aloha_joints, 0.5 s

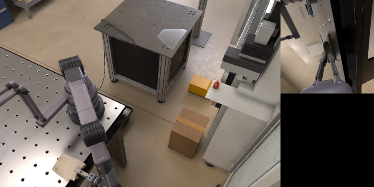R joints 37 86 71 -37 96 76, 203 -303 47, -98 0 -22, 22 0 -98, 2. Camera 631 -466 1043, -32 54 -78, 87 49 -1
[0.652, 1.497, 1.236, -0.638, 1.675, 1.328, 0.02]

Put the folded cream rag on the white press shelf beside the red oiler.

[0.539, 1.233, 1.440, -0.678, 1.715, 1.256, 0.00]
